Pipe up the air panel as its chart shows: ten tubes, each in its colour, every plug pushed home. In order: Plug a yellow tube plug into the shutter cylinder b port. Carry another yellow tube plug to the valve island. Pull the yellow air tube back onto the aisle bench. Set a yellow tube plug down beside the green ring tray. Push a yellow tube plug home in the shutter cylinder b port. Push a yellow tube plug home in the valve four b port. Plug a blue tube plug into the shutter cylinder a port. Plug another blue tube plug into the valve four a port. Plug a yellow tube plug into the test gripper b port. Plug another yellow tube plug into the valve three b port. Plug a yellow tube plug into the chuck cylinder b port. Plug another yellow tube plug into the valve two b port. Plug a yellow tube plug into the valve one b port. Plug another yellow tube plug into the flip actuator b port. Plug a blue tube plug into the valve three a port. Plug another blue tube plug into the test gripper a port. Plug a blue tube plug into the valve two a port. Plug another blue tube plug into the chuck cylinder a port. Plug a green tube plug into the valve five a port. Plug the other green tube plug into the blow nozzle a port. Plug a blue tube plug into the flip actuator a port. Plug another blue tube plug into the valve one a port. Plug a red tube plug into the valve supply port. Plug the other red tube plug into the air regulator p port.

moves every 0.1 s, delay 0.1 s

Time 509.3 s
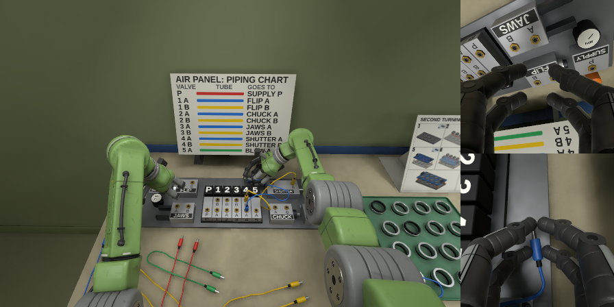C546 R519681390434575498499502600000t519493647i518508647m482512647r482487647e556609315 L451653355512594531409499541022t518519647i518481646m482481646r482519646e450620265 E500546

Rt500501498m500493498r500506498
Rt500503498i500495497m500491498r500508498
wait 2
R499502497
R499499497
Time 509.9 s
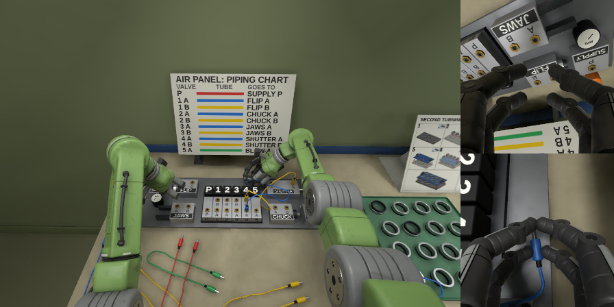C546 R519681390434575498499502600000t519494646i518506646m482511647r482488647e556609315 L451653355512594531409499541022t518519647i518481646m482481646r482519646e450620265 E500546

R499495497
R499492498
R500488498
R501488497
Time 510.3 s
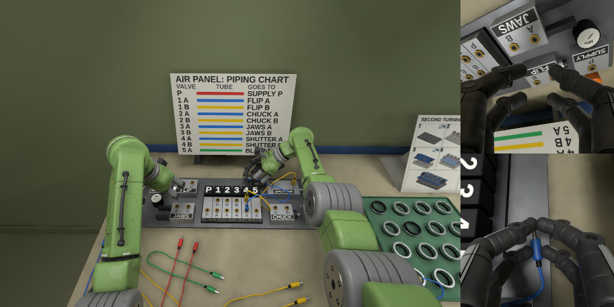C546 R519679389434575498499502600000t519494646i518506646m482511647r482488647e556609314 L451653354512594530409499541022t518519647i518481646m482481646r482519646e451620264 E500546

R502488496e501502497
R503490496
R505491496
R506491496
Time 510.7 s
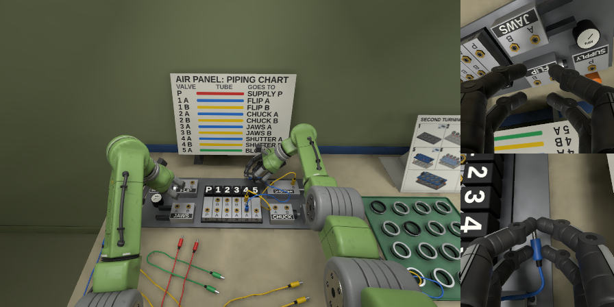C546 R520675388434575498499502600000t519494646i518506646m482511647r482488647e556610312 L451653354512594530409499541022t518519647i518481646m482481646r482519646e451620264 E500546

R508493495
R508495495
R509496494500500501500
R508497493
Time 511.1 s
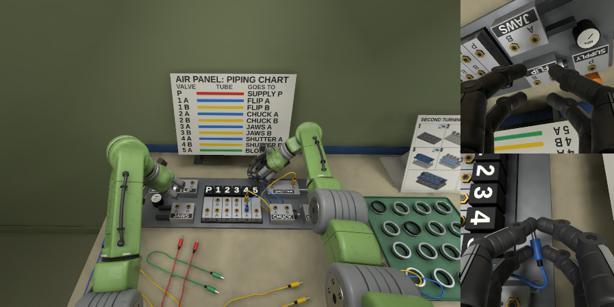C546 R523672387434575498499502600000t519494646i518506646m482511647r482488647e557610310 L451653354512594530409499541022t518519647i518481646m482481646r482519646e451620264 E500546

R509497493500500501500
R509498493500500501500
R509498493
R508499492500500501500
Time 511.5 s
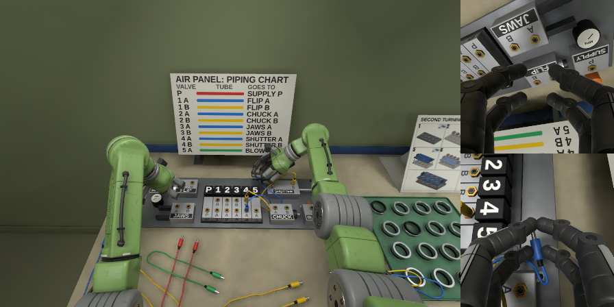C546 R527672385433574498499502600000t519494646i518506646m482511647r482488647e559612308 L451653354512594530409499541022t518519647i518481646m482481646r482519646e451620264 E500546

R508499493500500502500
R507500493
R506499494
R505500495
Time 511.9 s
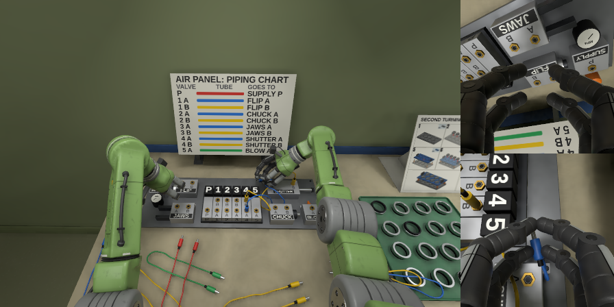C546 R530671383431573498499502600000t519494646i518506646m482511647r482488647e561613306 L451653354512594530409499541022t518519647i518481646m482481646r482519646e451620264 E500546

hold
hold
hold
R501499498499499502500
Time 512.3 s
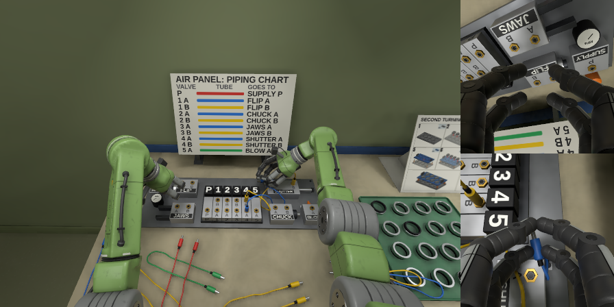C546 R531671382431573498499502600000t519494646i518506646m482512648r482488647e562613305 L451653354512594530409499541022t518519647i518481646m482481646r482519646e451620264 E500546

R501500498499499503500
R502500499499500504500
R502500499499500505500
R502501498500500505500
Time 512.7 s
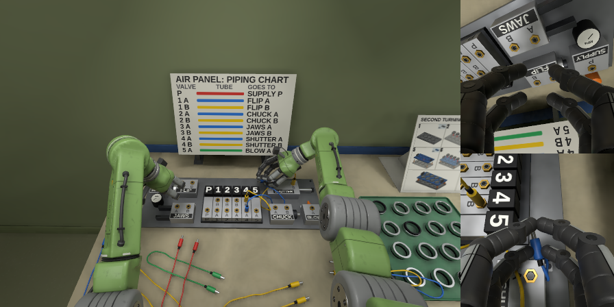C546 R531671382428569496498503600000t519494646i518506646m482512648r482488647e563612307 L451653354512594530409499541022t518519647i518481646m482481646r482519646e451620264 E500546

R502501498500500505500
R501501498500500505500
R501501498500500505500
R501502498500500505500
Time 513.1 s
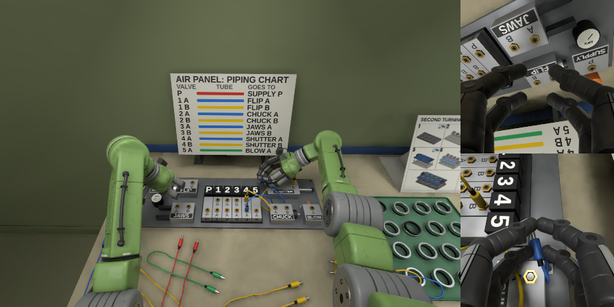C546 R531671382423564496497503600000t519494646i518506646m482512648r482488647e565611309 L451653354512594531409499541022t518519647i518481646m482481646r482519646e451620264 E500546

R501502498500501505500
R501501499500501504500
R501501498500500503500
hold
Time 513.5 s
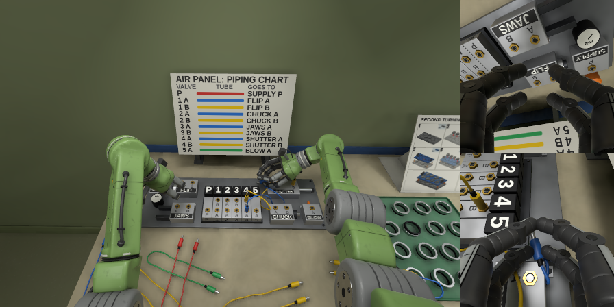C546 R531672382419559497497502600000t519494646i518506646m482512648r482488647e566611310 L451653354512594530409499541022t518519647i518481646m482481646r482519646e451620264 E500546

hold
R500502498
R500504498
hold
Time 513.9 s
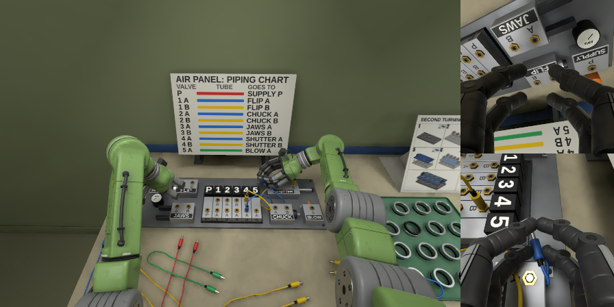C546 R531672382419558496497502600000t519494646i518506646m482512648r482488647e567611310 L451653354512594530409499541022t518519647i518481646m482481646r482519646e451620264 E500546

R501502498
hold
hold
hold
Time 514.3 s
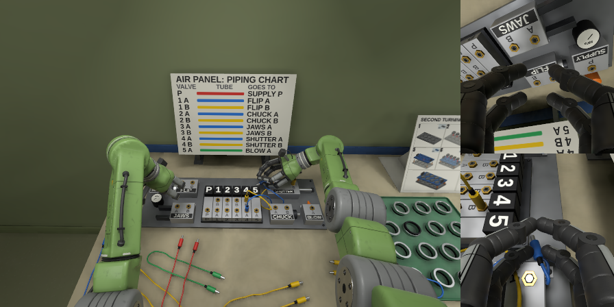C546 R531673382419558496497502600000t519494646i518506646m482512648r482488647e567611311 L451653354512594530409499541022t518519647i518481646m482481646r482519646e451620265 E500546

hold
hold
hold
hold
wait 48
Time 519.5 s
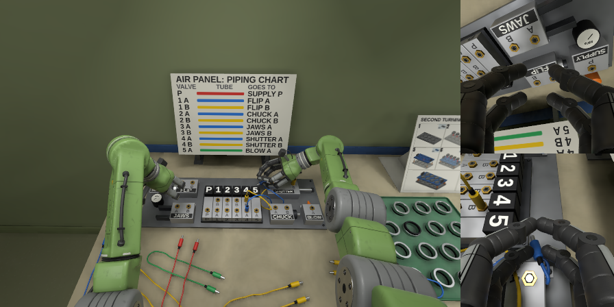C546 R531673382419558496497502600000t519494646i518506646m482512648r482488647e567611311 L451653354512594530409499541022t518519647i518481646m482481646r482519646e451620265 E500546

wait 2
R501499497
R501496497
R500493497501500499500
R500490497502500496500
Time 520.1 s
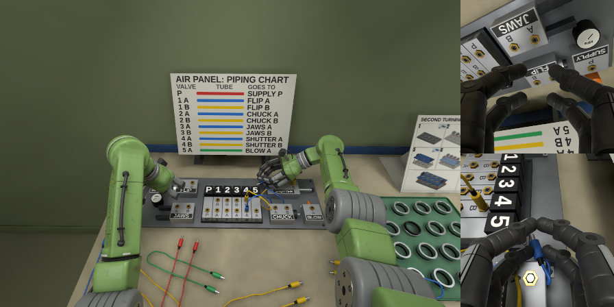C546 R531672382419558496497502600000t519494646i518506646m482512648r482489647e566611310 L451653354512594530409499541022t518519647i518481646m482481646r482519646e451620264 E500546

R499490496503499492500
R498491496504498489500
R498493497505498488500
R498494498505498488500e490507491 Le500499502
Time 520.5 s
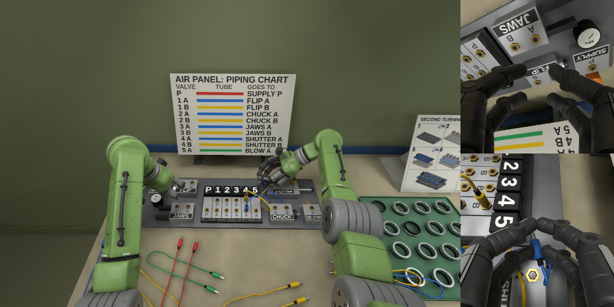C546 R531669381427568498496498600000t519494646i518506646m482512648r482489647e563613305 L451653354512594530409499541022t518519647i518481646m482481646r482519646e450620264 E500546

R498496497505498488500
R499497497505498487500
R498497497505498487500
R499496497504498488500
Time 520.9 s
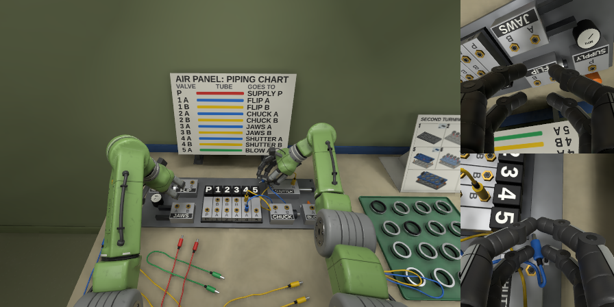C546 R531668381440580502492492599000t519494646i518506646m482512648r482489647e559616301 L451652354512594530409499541022t518519647i518481646m482481646r482519646e450620264 E500546

R499496497504498488500
R499497497505498487500
R499498497505498487500
R500498497505498487500
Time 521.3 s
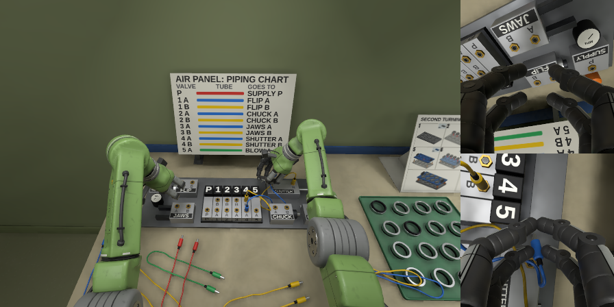C546 R531667380456589506487487598000t519494646i518506646m482512648r482489647e555617297 L451652354512594530409499541022t518519647i518481646m482481646r482519646e451620264 E500546

R501498497505498487500
R500498497505498488500
R501498497505498488500
R501498497505498487500
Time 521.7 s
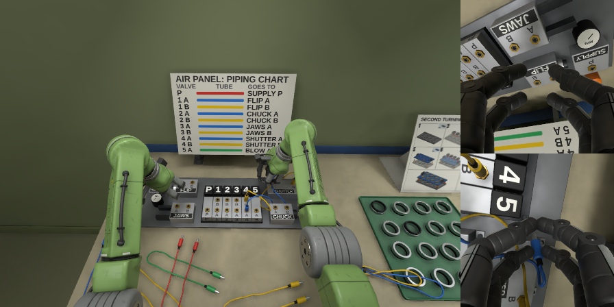C546 R532667379472595512482483597000t519494646i518506646m482512648r482489647e551619294 L451652354512594530409499541022t518519647i518481646m482481646r482519646e451620264 E500546

R501499496504498487500
R501500496504498487500
R501500496505498487500
R502499496505498488500
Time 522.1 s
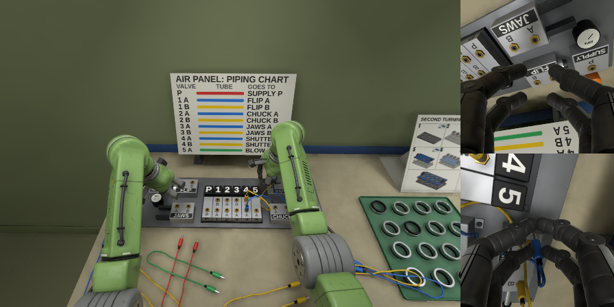C546 R534667379490598518475480595000t519494646i518506646m482512648r482489647e547622290 L451652354512594530409499541022t518519647i518481646m482481646r482519646e451620264 E500546

R502500496505498488500
R502501497505498487500
R502501497505498488500
R502501497504498489500
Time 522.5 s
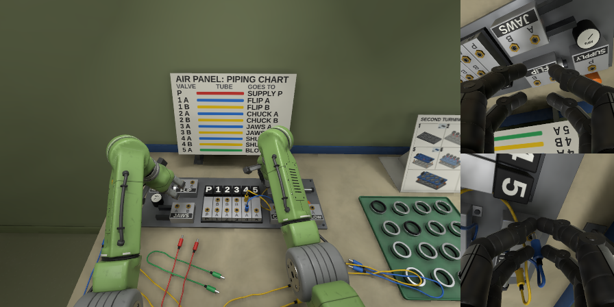C546 R535668378507597525469479593000t519494646i518506646m482512648r482489647e544625286 L451652354512594530409499541022t518519647i518481646m482481646r482519646e451620265 E500546

R502501497503498491500
R502501497503499494500
R501500498502500497500
hold
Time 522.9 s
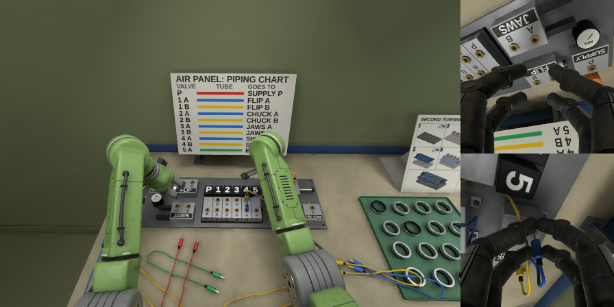C546 R536668377517594529464478591000t519494646i518506646m482511648r482489647e542627283 L451653354512594530409499541022t518519647i518481646m482481646r482519646e451620265 E500546

hold
hold
R500500499500500497500
R499501500499501493500
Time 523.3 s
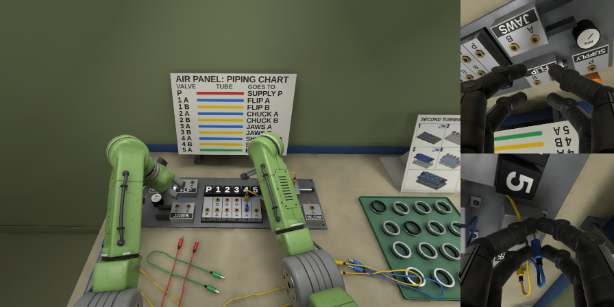C546 R536668377517594529464478591000t519494646i518506646m482511648r482489647e542628283 L451653354512594530409499541022t518519647i518481646m482481646r482519646e451620265 E500546

R498502500499501492500
R497502500499501492500
R498502500499501492500
R498501500500502493500
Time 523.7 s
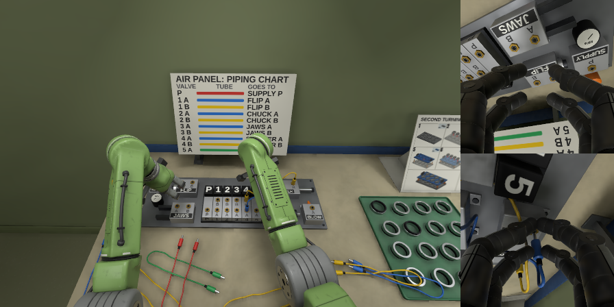C546 R536669378528592527463484592000t519494646i518506646m482511647r482489647e539627285 L451653354512594530409499541022t518519647i518481646m482481646r482519646e451620265 E500546

R499501499500501495500
hold
hold
hold
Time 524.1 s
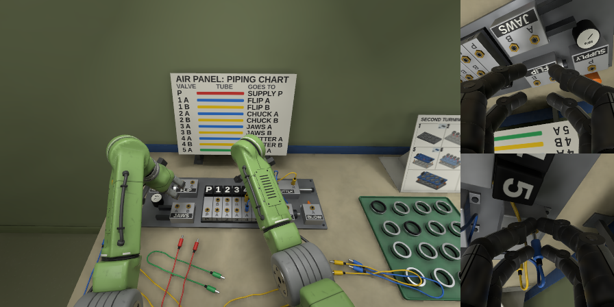C546 R536670378534590527464487592000t519494646i518506646m482511647r482489647e537626286 L451652354512594530409499541022t518519647i518481646m482481646r482519646e451620265 E500546

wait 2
R501500499
R501502499
R500503499
R500503499
R500504499
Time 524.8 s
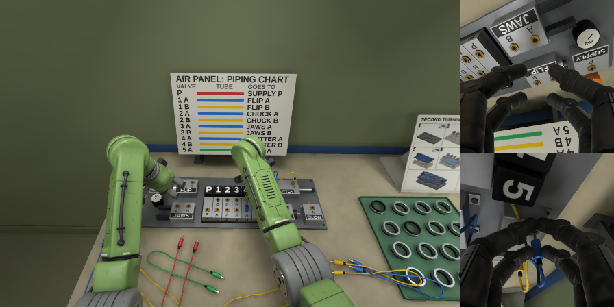C546 R536671378534590527464486592000t519494646i518506646m482511647r482489647e537627286 L451653354512594530409499541022t518519647i518481646m482481646r482519646e451620264 E500546

R501504499
hold
hold
R500501499
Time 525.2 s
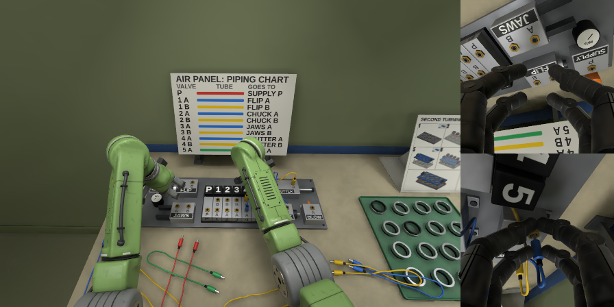C546 R536672378534590527464486592000t519494646i518506646m482511647r482489647e537627286 L451652355512594530409499541022t518519647i518481646m482481646r482519646e451620265 E500546

hold
hold
R501502499
hold
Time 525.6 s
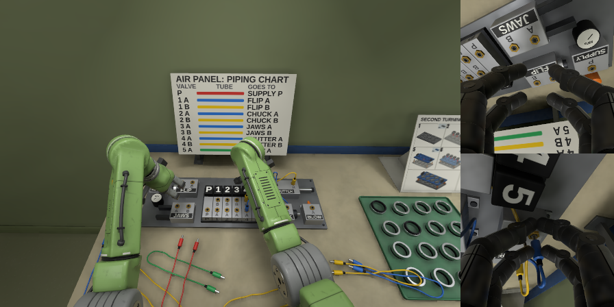C546 R536672378534590527464486592000t519494646i518506646m482511647r482489647e537627286 L451653355512594530409499541022t518519647i518481646m482481646r482519646e451620265 E500546

R502503499
R502503499
hold
R501502499
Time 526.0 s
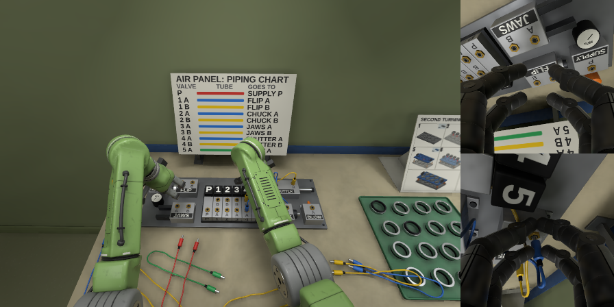C546 R536673378534590527464486592000t519494646i518506646m482511647r482489647e537627286 L451653355512594530409499541022t518519647i518481646m482481646r482519646e451620265 E500546

hold
hold
R501500499
Rr500506498
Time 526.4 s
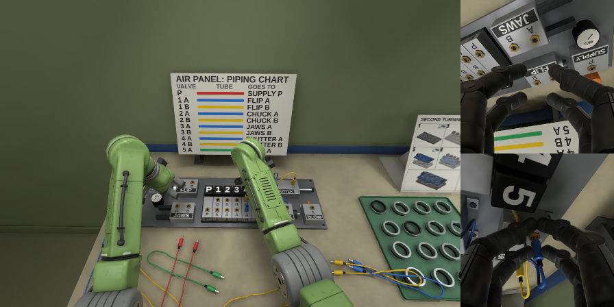C546 R536673378534590527464486592000t519494646i518506646m482511647r482489647e537627286 L451653355512594530409499541022t518519647i518481646m482481646r482519646e451620265 E500546

Rt500500499i500499500m500495498r500503499
Rt500494500i500505500m500501498r500498499
Rt500491500i500509500m500505499r500495500
Rt500492501i500509501r500495500
